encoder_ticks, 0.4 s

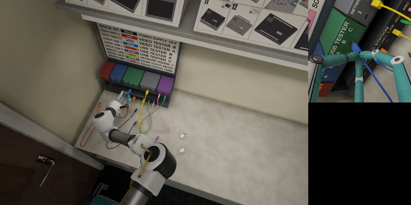R joints 92 18 -126 98 18 -65 -63, 753 18 173, 85 2 -53, -52 -1 -85, 0, tips 0 -6 200, 5 2 201, -5 2 201. Torso joints 465. Base. Camera 300 -313 1097, 44 15 -88, 34 -94 1
3090,2252,614,3163,2252,1310,1334,0,0,-6,200,5,2,201,-5,2,201,465,0,0,2048

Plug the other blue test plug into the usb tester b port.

3078,2240,615,3103,2248,1360,1321,0,0,-1,198,-5,-3,197,4,-2,197,465,0,0,2048
